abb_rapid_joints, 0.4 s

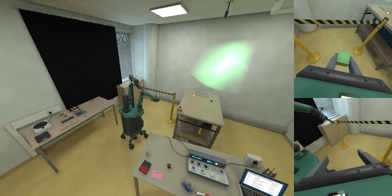R joints 63 5 7 111 50 100 54, 363 -293 358, 39 79 -48, 89 -45 -3, 110. L joints 7 12 -25 98 46 42 116, 595 359 322, 68 -8 -73, -12 -99 -1, 39. Torso joints 568. Base. Camera -948 -1534 1377, 59 65 -47, 74 -67 0
T_ROB_R: MoveAbsJ [63.0,5.3,6.9,111.3,49.9,99.8,53.8], vmax, fine, tool0;
T_ROB_R: g_MoveTo 110.0;
T_ROB_L: MoveAbsJ [6.5,12.2,-24.8,98.5,45.9,42.1,116.3], vmax, fine, tool0;
T_ROB_L: g_MoveTo 39.2;
Set_torso [567.9];
Set_base [0.0,0.0,0.0];

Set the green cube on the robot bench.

T_ROB_R: MoveAbsJ [63.0,4.3,6.9,112.0,50.0,99.8,53.8], vmax, fine, tool0;
T_ROB_L: MoveAbsJ [7.3,12.3,-24.8,98.6,46.8,42.6,115.2], vmax, fine, tool0;
T_ROB_L: g_MoveTo 29.4;
Set_base [23.9,-17.2,-2.7];
